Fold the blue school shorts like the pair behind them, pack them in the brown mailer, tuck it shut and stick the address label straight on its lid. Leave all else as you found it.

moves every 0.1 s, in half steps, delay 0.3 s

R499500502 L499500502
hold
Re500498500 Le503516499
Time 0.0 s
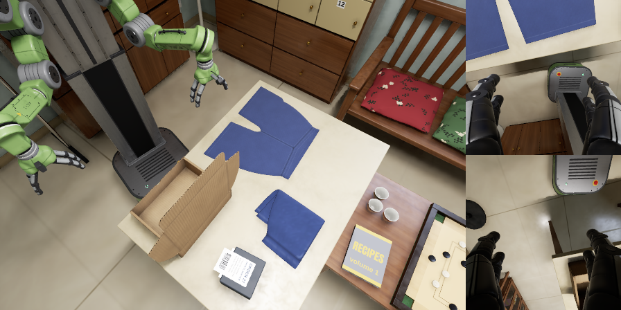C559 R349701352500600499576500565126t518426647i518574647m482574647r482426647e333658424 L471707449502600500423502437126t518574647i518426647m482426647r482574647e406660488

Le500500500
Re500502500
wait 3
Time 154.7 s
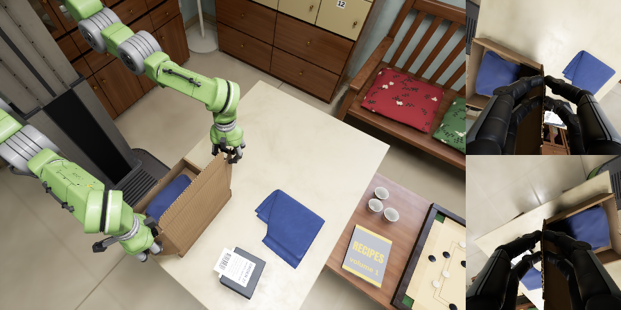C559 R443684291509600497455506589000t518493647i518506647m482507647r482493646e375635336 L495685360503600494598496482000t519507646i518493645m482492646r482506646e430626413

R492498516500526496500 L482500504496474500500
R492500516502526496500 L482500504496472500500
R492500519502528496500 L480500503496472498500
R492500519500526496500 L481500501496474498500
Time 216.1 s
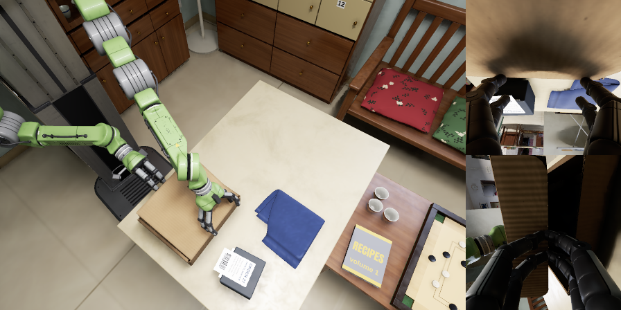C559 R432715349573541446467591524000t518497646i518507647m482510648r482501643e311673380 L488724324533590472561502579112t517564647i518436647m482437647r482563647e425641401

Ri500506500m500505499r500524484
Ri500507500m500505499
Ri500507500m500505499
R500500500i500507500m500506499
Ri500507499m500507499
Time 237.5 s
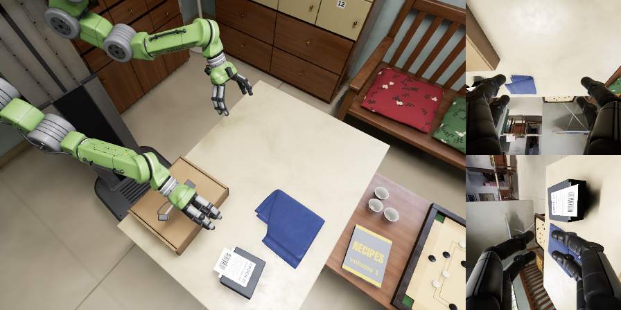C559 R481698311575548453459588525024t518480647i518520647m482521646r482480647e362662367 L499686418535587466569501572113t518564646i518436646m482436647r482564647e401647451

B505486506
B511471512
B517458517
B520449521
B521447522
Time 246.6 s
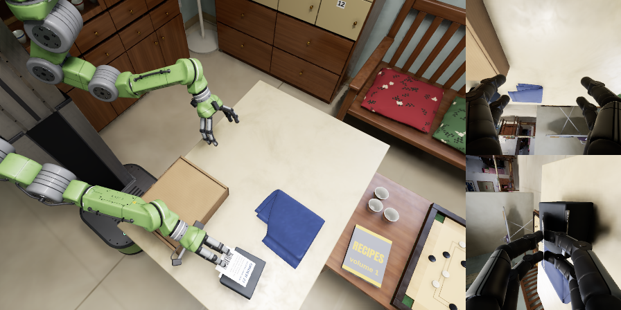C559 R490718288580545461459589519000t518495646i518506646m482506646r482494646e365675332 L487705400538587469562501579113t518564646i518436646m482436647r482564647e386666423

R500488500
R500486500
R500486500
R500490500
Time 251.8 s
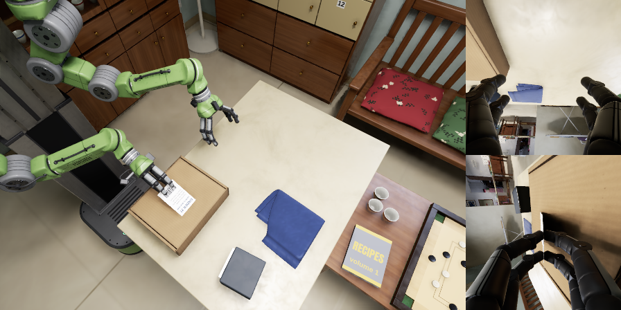C559 R437720347572548450460587528000t518495646i518506646m482506646r482494646e322690348 L487705400538587469562501579113t518564646i518436646m482436647r482564647e387666423

R497506501502500501500
hold
Ri500487495
R496500500
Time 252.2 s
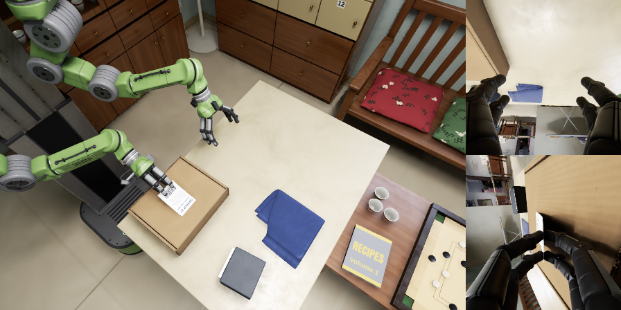C559 R437722348571549450460587528000t518495646i518506646m482506646r482494646e322690348 L487705400538587469562501579113t518564646i518436646m482436647r482564647e387666423

hold
hold
hold
R497496501t500506497i500493497m500494497r500507497
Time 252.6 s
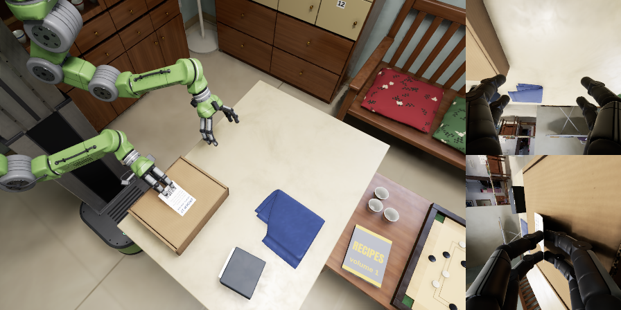C559 R437723348571550450459587529000t518495646i518506646m482506646r482494646e322690348 L487705400538587469562501579113t518564646i518436646m482436647r482564647e387666423

Rt500501500i500499500m500499500r500501500
R497494501t500499500i500501500m500501500r500499500
Rt500498500i500502500m500501500r500498500
R497496501t500498500i500502500m500502500
R495496502t500497500i500503500m500503500r500498500
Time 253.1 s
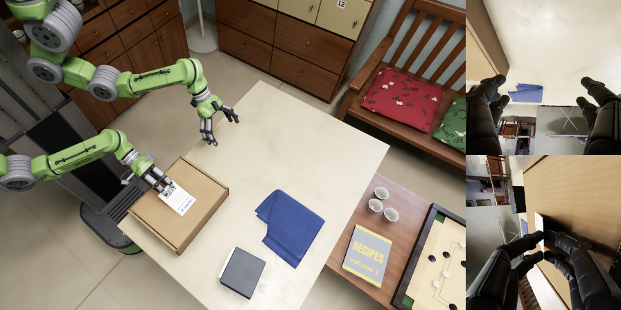C559 R437722348571550450459587529000t518494647i518506647m482507646r482494646e322690348 L487705400538587469562501579113t518564646i518436646m482436647r482564647e387666423

R491496504t500494500i500507500m500506500r500495500
R488496505i500507500m500504500r500495500
R485496508i500506500r500496500
R481496510i500504500m500501501
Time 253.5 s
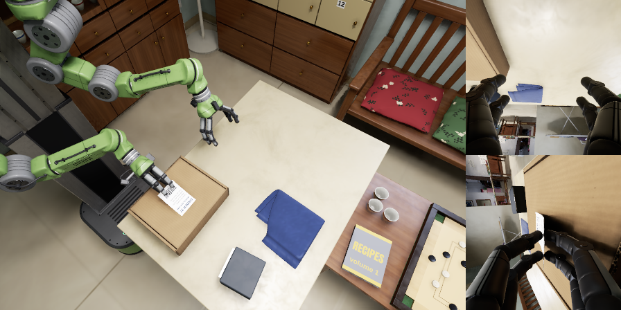C559 R436722348571550450459587528001t518491647i518509647m482509646r482492646e322690348 L487705400538587469562501579113t518564646i518436646m482436647r482564647e387666423

R480498512
R483498511m500501500
R485496510i500500499
R486496509i500499500
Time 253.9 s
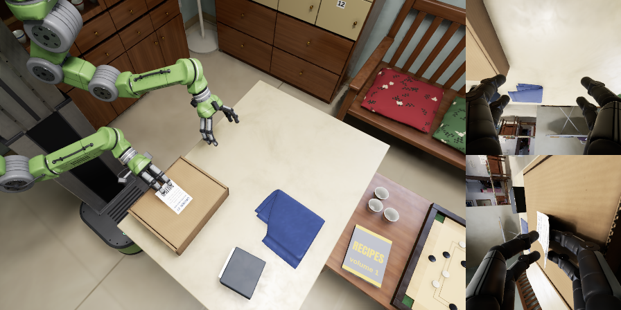C559 R434721350571550450459587529014t518486647i518516647m482513646r482487646e320690348 L487705400538587469562501579113t518564646i518436646m482436647r482564647e387666423

R487498507i500498500
R491498504
Ri500498500
hold
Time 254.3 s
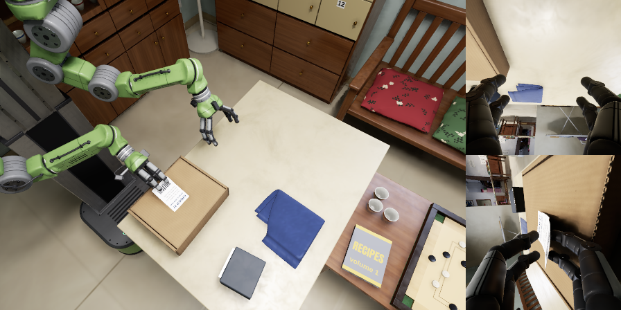C559 R431721352571550450459587529014t518486647i518517646m482514646r482486646e319690347 L487705400538587469562501579113t518564646i518436646m482436647r482564647e387666423

Ri500499500
Ri500499500
Rt500503500i500501500m500498500r500502500 Lt501497501i500504501m500502500r500498500
Rt500505500i500501500m500496500r500505500 L498498499503506499500t501494501i500506501m500504500r500496500
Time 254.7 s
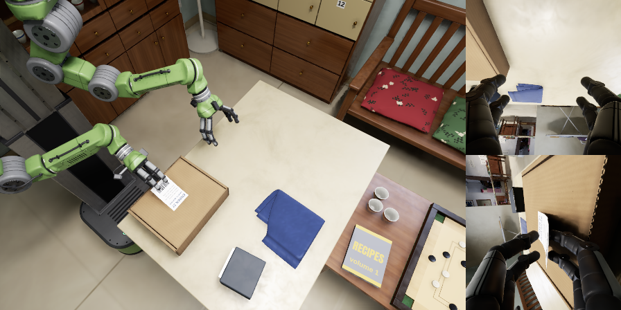C559 R430721353571550450459587529012t518486647i518515646m482514646r482486646e318690347 L487705400538587469562501579113t518564646i518436646m482436647r482564647e387666423

Rt500505500m500496500 L497498496504514500500t500495500i500505500
Rt500505500m500496500r500505500 L498496492509522500500i500504500m500504500r500496500
Rt500505500m500496500r500505500 L496496486512528499500t500499500i500504500m500504500r500496500
Rm500496500r500505500 L494498481512532499500t500498500i500504500m500504500r500496500
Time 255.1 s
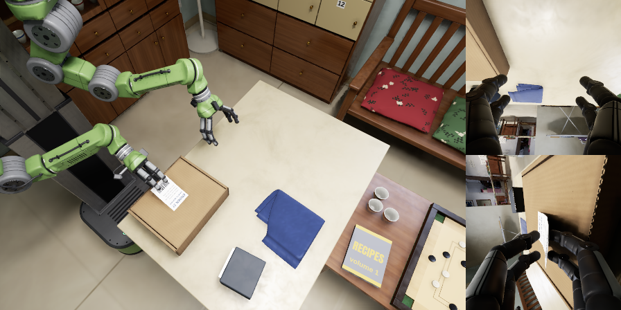C559 R430721353571550450459587529010t518489647i518515646m482512646r482488647e318690347 L487705400538587469563500578107t519561647i518439647m482438647r482562647e387666423

Rm500495500 L494498477512532499500t500497500i500504500m500504500r500496500
Rt500502499i500496499m500496498r500504498 L495496475512530502500t500497500i500504500m500504500r500496500
Rt500505497i500491497m500492496r500509495 L494494472512530504500t500497500i500504500m500504500r500496500
R498494499t500508496i500486495m500487493r500514493 L494492465510528512500t500497500i500504500m500504500r500496500
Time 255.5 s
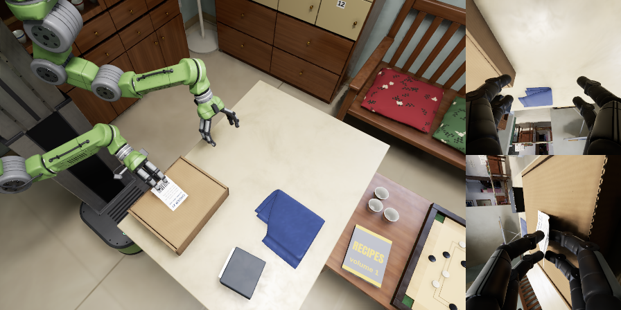C559 R430721353571550450459587529004t518495647i518515646m482508647r482493647e318690347 L487704397532590469576495564098t518558647i518444647m482443647r482557647e390665422

R501492498t500508496i500488495m500486493r500514493 L494492456509526516500t500497500i500504500m500504500r500496500
R504492497500498500500 L493490449510524519500t500497500i500505500m500505500r500495500
R505494496i500491496 L490492447509526521500t500496500i500505500m500505500r500495500
R503496495 L487492448509526516500t500496500i500505500m500505500r500495500
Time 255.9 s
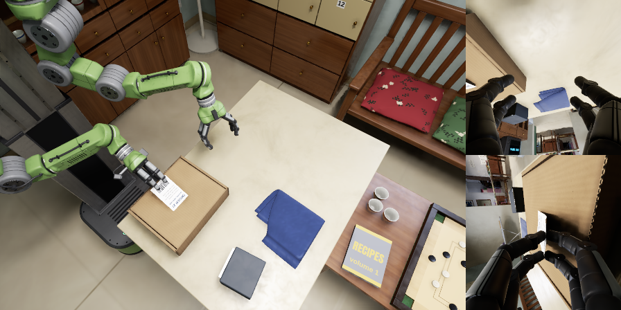C559 R430720352571550450459587528000t518498645i518511645m482507646r482495646e318690347 L486704391521593471589494546090t518554647i518448647m482448647r482552647e396663420

R502496496 L484494449510528512500t500496500i500505500m500505500r500495500
R502496496 L481498449511530510500t500497500i500505500m500505500r500495500
R502496496 L479500450511532510500t500497500i500505500m500505500r500495500
R503498495 L479504450509532509500t500496500i500505500m500505500r500495500
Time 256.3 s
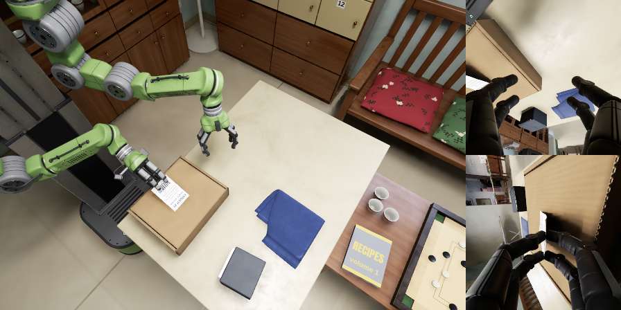C559 R431719352571550451459587528000t518498645i518510645m482507646r482495646e319690347 L484703380504597475596504528080t518549647i518454647m482453647r482547647e407656415

R505498496 L479506450509530509500t500496500i500505500m500505500r500495500
R505498496500498500500 L477508449510530507500t500495500i500505500m500505500r500495500
R506498494 L475508448510530507500t500495500i500505500m500505500r500495500
R506498494 L473508449510530507500t500495500i500505500m500505500r500495500
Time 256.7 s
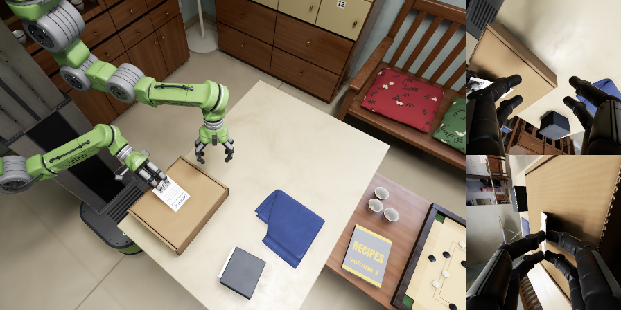C559 R432719351571550451459587528000t518498645i518510645m482507646r482495646e319690347 L480703370492598483599510507070t518545647i518460647m482459647r482541647e413652408

R505498496 L471508448509530509500t500495500i500505500m500505500r500495500
R505498496 L468512445509532509500t500495500i500505500m500505500r500495500
R506500494 L467516442510532507500t500495500i500505500m500505500r500495500
R506502492501498498500 L466522441510530507500t500495500i500505500m500505500r500495500
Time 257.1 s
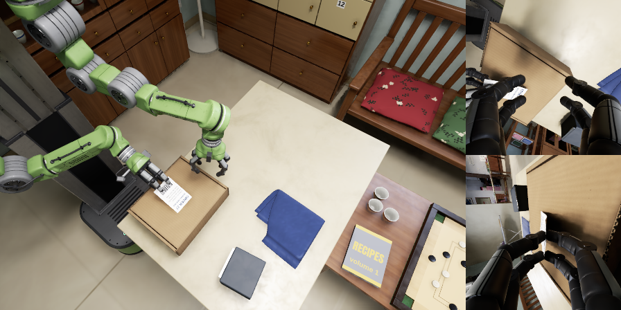C559 R434719350572550451458587528000t518498645i518510645m482507646r482495646e320690347 L475706359483598493598516486058t518539647i518466647m482465647r482535647e417650400

R506504494 L465526443510530507500t500495500i500505500m500505500r500495500
R503504495 L462530448509530509500t500495500i500505500m500505500r500495500
R502506496e502498501 L459532453509530509500t500495500i500505500m500505500r500495500e504514450
R501508498e502500501 L459534462508526506500t500495500i500505500m500505500r500495500
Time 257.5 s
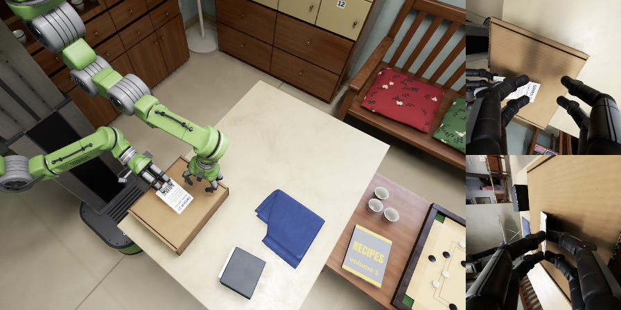C559 R436719349572550452459587528000t518498645i518510645m482507646r482495646e320690348 L469709347476597505591524465046t518533647i518471647m482471647r482530647e420647390

R500510500 L460536470507520504500t500495500i500505500m500505500r500495500
R500506500 L468530479504514502500t500495500i500505500m500505500r500495500
R498506499 L477522488501510503500t500495500i500505500m500505500r500495500
L488512498t500495500i500506500m500505500r500495500
